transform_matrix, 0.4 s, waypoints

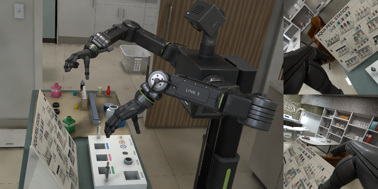R 572 -27 344, 19 58 -80, 80 38 46, 81, tips 13 -10 103, 20 88 104, 6 89 105, -8 34 56, -18 32 50. L 453 344 290, 0 0 -100, -100 0 0, 81, tips 13 10 103, 18 -89 104, 3 -90 105, -11 -90 102, -24 -88 86. Base. Camera 676 1289 836, -25 -89 -39, -97 23 11
right matrix: -0.564 0.804 0.189 0.572 0.727 0.375 0.575 -0.027 0.391 0.462 -0.796 0.344; gripper: 0.081; thumb: 0.013 -0.010 0.103; index: 0.020 0.088 0.104; middle: 0.006 0.089 0.105; ring: -0.008 0.034 0.056; little: -0.018 0.032 0.050
left matrix: 0.001 -1.000 -0.002 0.453 -1.000 -0.001 -0.001 0.344 0.001 0.002 -1.000 0.290; gripper: 0.081; thumb: 0.013 0.010 0.103; index: 0.018 -0.089 0.104; middle: 0.003 -0.090 0.105; ring: -0.011 -0.090 0.102; little: -0.024 -0.088 0.086
base: 0.000 0.000 0.000

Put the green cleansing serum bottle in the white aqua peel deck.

right matrix: -0.577 0.808 0.119 0.581 0.759 0.477 0.443 -0.066 0.301 0.345 -0.889 0.295; gripper: 0.070; thumb: 0.013 -0.003 0.104; index: 0.020 0.080 0.105; middle: 0.006 0.082 0.105; ring: -0.009 0.034 0.056; little: -0.017 0.032 0.051
left matrix: 0.001 -1.000 -0.001 0.453 -1.000 -0.001 -0.001 0.344 0.001 0.001 -1.000 0.290
